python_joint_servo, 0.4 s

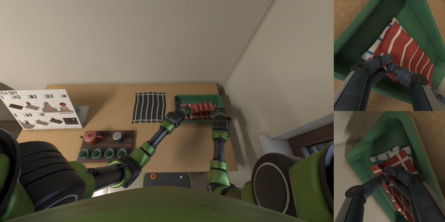R joints 12 -11 98 -22 -15 -149, 554 -331 828, 54 -8 -84, -76 37 -53, 0, tips 0 -7 144, 12 1 146, -12 0 145. L joints -37 5 83 16 -21 151, 546 -132 828, 43 -23 -87, 53 -71 45, 0, tips 0 0 143, 12 -3 146, -12 -2 147. Torso joints 667. Base. Camera 98 0 1655, 48 1 -88, 2 -100 0
right.servo_j([0.216, -0.194, 1.711, -0.379, -0.265, -2.602])
right.gripper.move(0.000)
right.move_thumb(0.000, -0.007, 0.144)
right.move_index(0.012, 0.001, 0.146)
right.move_middle(-0.012, 0.000, 0.145)
left.servo_j([-0.649, 0.094, 1.445, 0.281, -0.366, 2.634])
left.gripper.move(0.000)
left.move_thumb(0.000, 0.000, 0.143)
left.move_index(0.012, -0.003, 0.146)
left.move_middle(-0.012, -0.002, 0.147)
torso.move(0.667)
base.move(0.000, 0.000, 0.000)

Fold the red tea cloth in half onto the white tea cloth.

right.servo_j([0.221, -0.195, 1.716, -0.360, -0.269, -2.622])
right.move_thumb(0.000, 0.006, 0.137)
right.move_index(0.012, -0.007, 0.140)
right.move_middle(-0.012, -0.006, 0.140)
left.servo_j([-0.656, 0.090, 1.455, 0.263, -0.371, 2.655])
left.move_thumb(0.000, -0.010, 0.137)
left.move_index(0.012, 0.008, 0.140)
left.move_middle(-0.012, 0.010, 0.140)
